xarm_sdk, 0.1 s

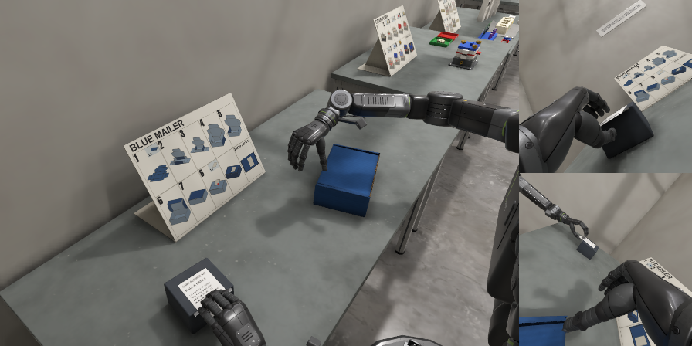R 574 -104 929, 9 41 -91, 21 88 41, 63, tips 54 -22 114, 22 57 126, 2 55 129, -13 55 123, -30 50 110. L 519 366 858, 83 -25 -50, -48 14 -86, 34, tips 15 -23 124, 21 -71 125, 4 -71 125, -12 -71 122, -27 -73 109. Base. Camera 210 698 1550, 43 -68 -60, -84 -54 1
right.set_servo_cartesian([574.1, -103.6, 929.1, 155.5, -0.5, 166.7])
right.set_gripper_position(556)
right.move_thumb(53.5, -21.7, 113.9)
right.move_index(21.7, 57.0, 126.5)
right.move_middle(2.5, 55.2, 128.9)
right.move_ring(-13.2, 55.3, 123.3)
right.move_little(-29.8, 50.4, 109.8)
left.set_servo_cartesian([518.9, 366.0, 858.1, -120.2, 0.1, -106.5])
left.set_gripper_position(297)
left.move_thumb(15.3, -22.6, 124.3)
left.move_index(21.2, -71.1, 125.5)
left.move_middle(4.0, -71.3, 125.2)
left.move_ring(-12.3, -71.2, 121.9)
left.move_little(-27.2, -73.5, 109.1)
base.move(0.0, 0.0, 0.0)

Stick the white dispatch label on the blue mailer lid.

right.set_gripper_position(553)
right.move_thumb(53.6, -21.9, 114.4)
right.move_index(21.7, 56.9, 126.4)
right.move_middle(2.6, 55.0, 128.6)
right.move_ring(-13.2, 55.6, 123.2)
right.move_little(-29.8, 50.3, 109.8)
left.set_servo_cartesian([524.9, 363.9, 857.8, -120.2, 0.1, -106.5])
left.move_thumb(15.3, -23.1, 124.3)
left.move_index(21.1, -71.7, 125.5)
left.move_middle(4.0, -71.2, 125.2)
left.move_ring(-12.3, -71.1, 122.0)
left.move_little(-27.3, -73.3, 109.1)
base.move(0.0, -0.1, 0.0)
